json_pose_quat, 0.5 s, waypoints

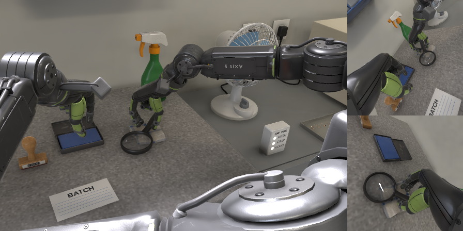R 646 85 34, -1 0 -100, 77 63 -1, 28, tips 15 26 124, 24 68 125, 6 68 125, -10 40 66, -21 39 60. L 538 267 141, 14 -11 -98, -80 57 -18, 13, tips 15 -27 124, 15 -66 125, 6 -44 74, -10 -40 66, -22 -39 59. Camera -58 380 531, 75 -40 -52, -45 -89 4
{"right": {"position": [0.646, 0.085, 0.034], "rotation": [0.003, -0.428, -0.904, 0.002], "gripper": 0.028, "thumb": [0.015, 0.026, 0.124], "index": [0.024, 0.068, 0.125], "middle": [0.006, 0.068, 0.125], "ring": [-0.010, 0.040, 0.066], "little": [-0.021, 0.039, 0.060]}, "left": {"position": [0.538, 0.267, 0.141], "rotation": [0.038, -0.455, 0.886, -0.081], "gripper": 0.013, "thumb": [0.015, -0.027, 0.124], "index": [0.015, -0.066, 0.125], "middle": [0.006, -0.044, 0.074], "ring": [-0.010, -0.040, 0.066], "little": [-0.022, -0.039, 0.059]}}

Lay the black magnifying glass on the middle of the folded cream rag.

{"right": {"position": [0.647, 0.085, 0.025], "rotation": [0.002, -0.428, -0.904, 0.002], "gripper": 0.027, "thumb": [0.015, 0.025, 0.124], "index": [0.024, 0.069, 0.126], "middle": [0.006, 0.069, 0.125]}, "left": {"position": [0.538, 0.267, 0.142], "index": [0.014, -0.066, 0.125], "middle": [0.006, -0.044, 0.075], "little": [-0.021, -0.040, 0.059]}}
